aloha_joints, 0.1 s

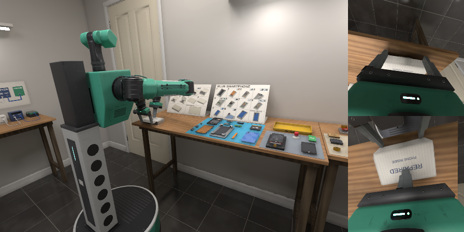R joints 83 16 -96 92 -78 87 -104, 494 15 47, -33 0 -94, 1 100 0, 0. L joints 82 19 -103 128 60 -88 113, 397 14 31, 26 0 -96, -2 100 0, 100. Torso joints 586. Base. Camera -536 -947 449, 77 57 -28, 57 -82 -7
[1.428, 0.333, -1.800, 2.230, 1.044, -1.542, 1.972, 0.91, 1.457, 0.271, -1.683, 1.602, -1.359, 1.512, -1.822, 0.00, 0.586, 0.000, 0.000, 0.000]

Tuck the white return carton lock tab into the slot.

[1.418, 0.335, -1.815, 2.220, 1.026, -1.524, 1.970, 0.91, 1.446, 0.270, -1.689, 1.601, -1.359, 1.508, -1.825, 0.01, 0.586, 0.000, 0.000, 0.000]
